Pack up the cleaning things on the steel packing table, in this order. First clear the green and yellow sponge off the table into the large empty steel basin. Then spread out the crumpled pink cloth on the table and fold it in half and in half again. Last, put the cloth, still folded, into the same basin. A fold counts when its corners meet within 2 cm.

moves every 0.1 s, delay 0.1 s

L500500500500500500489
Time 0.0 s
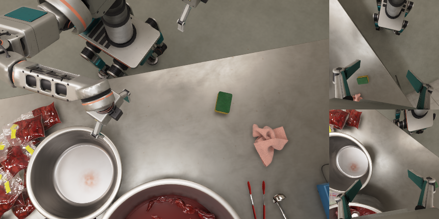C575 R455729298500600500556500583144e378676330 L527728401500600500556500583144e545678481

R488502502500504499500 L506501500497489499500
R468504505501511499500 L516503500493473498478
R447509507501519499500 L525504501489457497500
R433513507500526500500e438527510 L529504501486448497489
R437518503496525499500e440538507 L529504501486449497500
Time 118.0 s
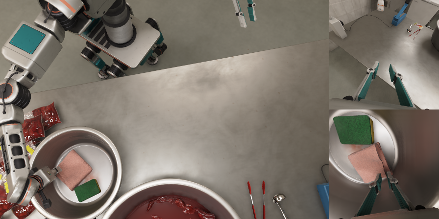C575 R383787253500597525422516439019e364727319 L581728395540574446420500440036e568705510

R496469504496500498500
R496466509492501498524
R495464513490501497500
R495466515489502497500
R496475512492501497500
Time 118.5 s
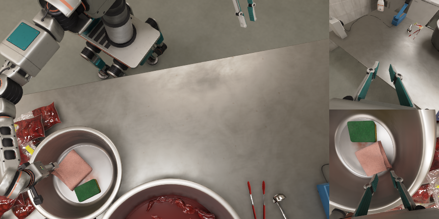C575 R382774256503599515422512439043e353726324 L581728396540574446420500441036e568705510

R497486507
R499494503
hold
R500500500500500500500
R500500500
hold
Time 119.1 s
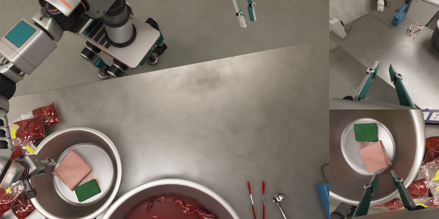C575 R381771258505599511422510439043e349726327 L581728396540574446420500441036e568705510

R501502498500499500497
R505512492499495502500
R510523484498490503495
R514532478497487505500
R515536476497487505500
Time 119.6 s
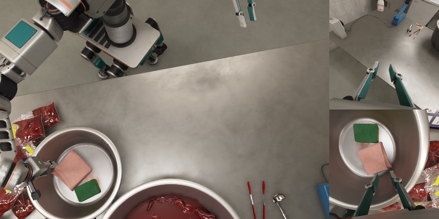C575 R384777253500600510428507431038e352726325 L581728395540574446420500440036e568705510

R513536480497490504500
R511532485498493502500
R507523491
hold
hold
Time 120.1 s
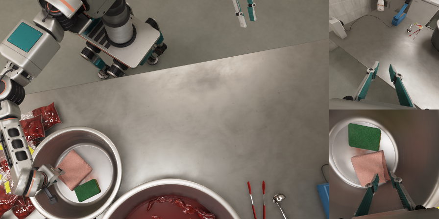C575 R387787248497600508433504426038e358727321 L581728395540574446420500441036e568705510

hold
hold
hold
R503502500503500499508
R505504500507500498515
R508506500509500497500
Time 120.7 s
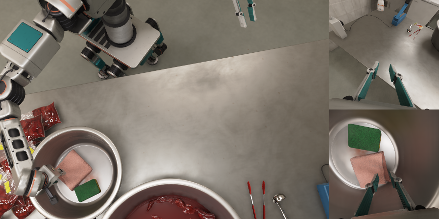C575 R388788248498600509433505426038e360727321 L581728396540574446420500440036e568705510

R508507500510500496511
R507508500508500497500
R506510500506500497500
R504513500504500498500
R502515500
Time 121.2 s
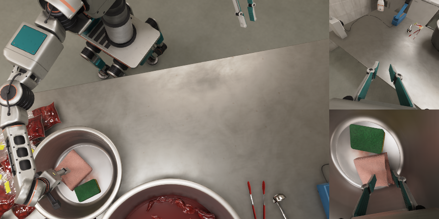C575 R390791248502598520434516427056e369728317 L581728396540574446420500440036e568705510

R501516500
R500515500
R499511500
hold
hold
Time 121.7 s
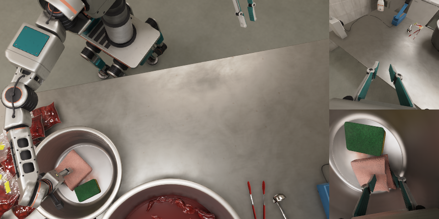C575 R391796248503598521434518427056e370729316 L581728396540574446420500441036e568705510

hold
hold
R500502501501500500500
R501502502502500499495
R502502502503500498500
R503502503504500497490
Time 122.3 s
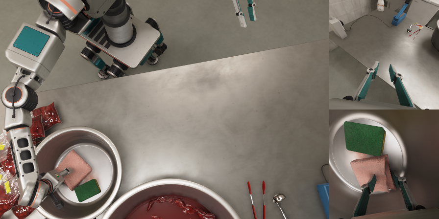C575 R391796249504597522434519427051e370729316 L581728396540574446420500440036e568705510

R503502503504499497500
R504502504503499497490
R504502505502500498490
R503500504500500500494
R504500505498500503500
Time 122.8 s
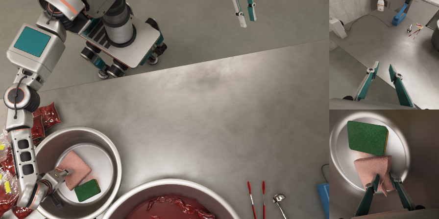C575 R392796250507596525435524428031e371729316 L581728396540574446420500440036e568705510

R504499505495500505493
R504499505493500507500
R503499505491500508495
R503500503492500507500
R502500502493500506500
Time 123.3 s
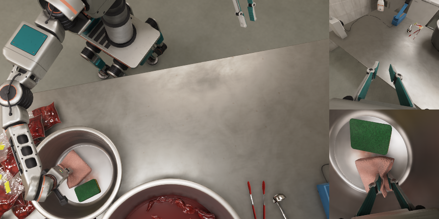C575 R394796252498599517434512426021e364729319 L581728396540574446420500441036e568705510

hold
hold
hold
hold
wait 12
R499501499496500498500
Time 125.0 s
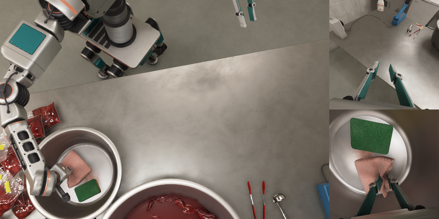C575 R394795252496599514433507426021e362728320 L581728396540574446420500441036e568705510

R498500499493500496506
R496500498
R496500497495501498511
R496501495
R496501495499500500509
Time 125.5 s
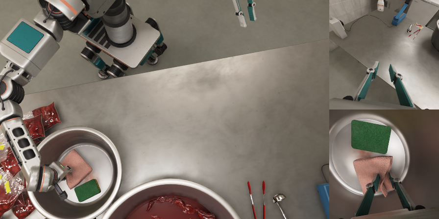C575 R393795251499600507433505426034e357728322 L581728396540574446420500440036e568705510

R496501496
hold
hold
R499501499
hold
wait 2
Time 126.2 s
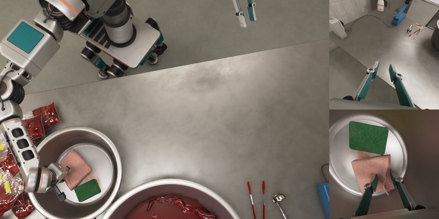C575 R392795250499600507433505425043e357728322 L581728396540574446420500440036e568705510

R500500500495500504500
R500499501492500507500
R500499501492500507500
R500499501494501505500
R500501500
hold
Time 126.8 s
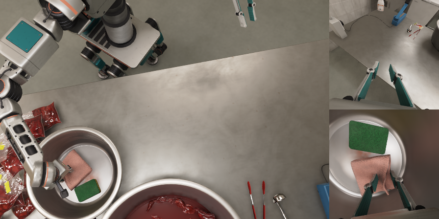C575 R392795251493600500433495426043e354728323 L581728396540574446420500440036e568705510

hold
hold
R501501501499500502500
R502501502498500502492
R503501504497500503500
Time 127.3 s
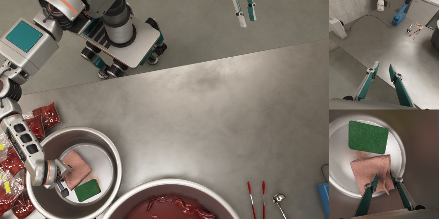C575 R393794251491600498433493426043e354728323 L581728396540574446420500440036e568705510

R503501504497500503490
R504502505497500503500
R503502504498500502490
R504502505
R503501504500500500490
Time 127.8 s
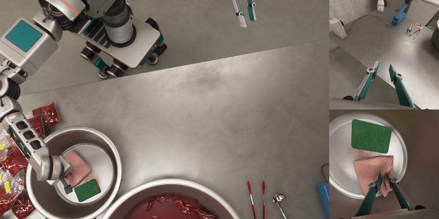C575 R394795253489599495433489426023e353728324 L581728396540574446420500440036e568705510

R504501504502500498500
R503500503503500497493
R503500502504500497493
R502500502503500497495
R501499501502500498495
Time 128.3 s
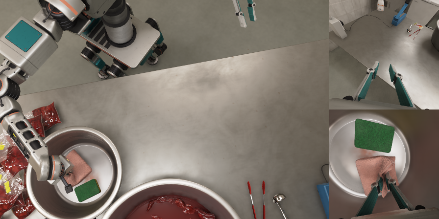C575 R395795254491600499433493426010e353728324 L581728396540574446420500441036e568705510

R500499501501500499495
hold
hold
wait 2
R502493502502500498500
R503485503504500497500
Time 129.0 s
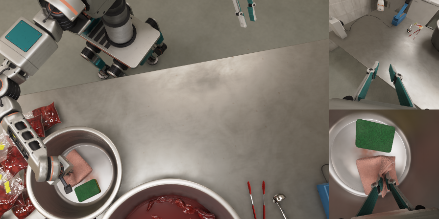C575 R395794254492600500433495426009e353727324 L581728396540574446420500440036e568705510

R505478505505500495500
R505475506506500495500
R505475506506500495500
R505476506506500495500
R505478505506500495500
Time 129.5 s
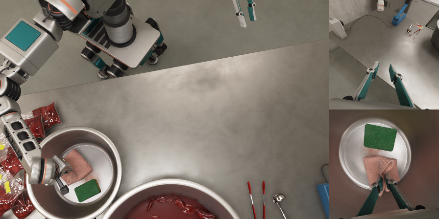C575 R397785256499600506433504426009e354727324 L581728396540574446420500440036e568705510

R505479505506500496500
R504479505506500496500
R505480505505500496500
R504485504504500497500
hold
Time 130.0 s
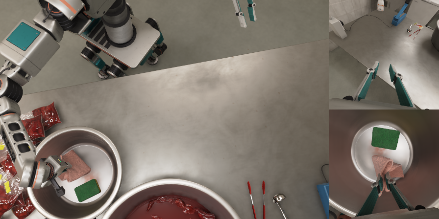C575 R399777258505599513433513426009e356726322 L581728395540574446420500440036e568705510

hold
hold
hold
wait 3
R498507496
R496514493499500500500
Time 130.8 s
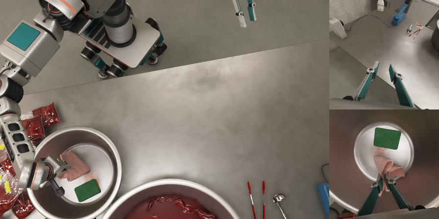C575 R399776258505599514434514427009e357726322 L581728395540574446420500440036e568705510

R494520490498500501500
R494522489
R494521490498500502500
R495520492498500501500
R496520493498500502500
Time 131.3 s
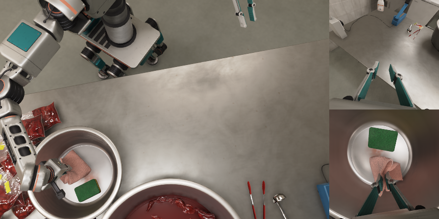C575 R397784255503599512433511426009e357727322 L581728396540574446420500441036e568705510

R496519494498500501500
R496519494498500501500
R497518494498500501500
R497514496
hold
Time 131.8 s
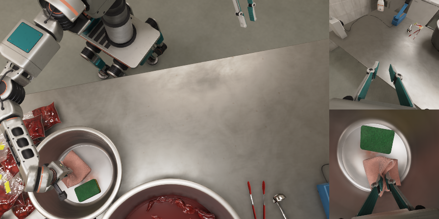C575 R396791252501600510433508426009e358728322 L581728396540574446420500440036e568705510

hold
hold
hold
R501505501497501503500
R503509502495502505500
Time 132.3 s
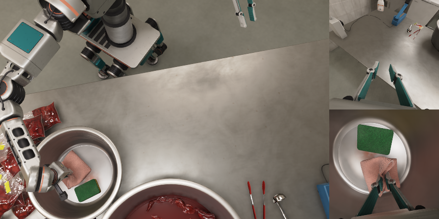C575 R395793252501600509433507426009e357728322 L581728395540574446420500440036e568705510

R507510505495506505500
R511506508496511503500
R513503510498514501500
R515502511499516501500
R516502511500516500500
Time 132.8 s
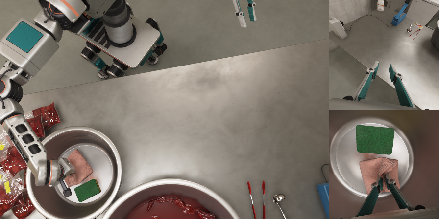C575 R399795255497600504424500435009e355728323 L581728396540574446420500440036e568705510

R515502511501516500500
R511502508501512500500
hold
hold
R502501501
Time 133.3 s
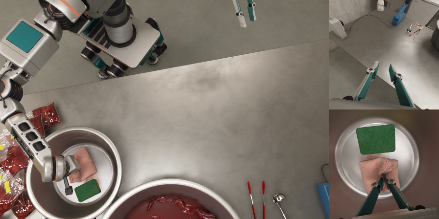C575 R403795257497600505416500446009e356728323 L581728396540574446420500440036e568705510

hold
hold
R500499500499500501500
R499497499498501503510
R497495497497501505507
R495495496497501505521
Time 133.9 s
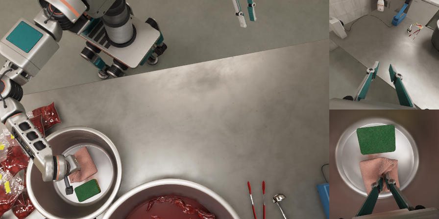C575 R403794257495600503415497447013e356728323 L581728396540574446420500440036e568705510

R493495495497500505500
R491496494498500504526
R491498494
R491499494499500501511
hold
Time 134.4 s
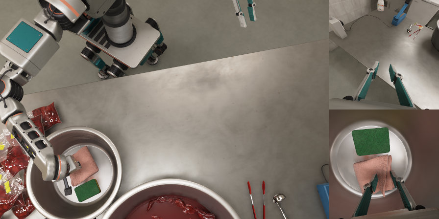C575 R400792255490599501415492447054e356728322 L581728396540574446420500440036e568705510

hold
hold
hold
R498489500
R496478500500500499505
R493469504501500496500
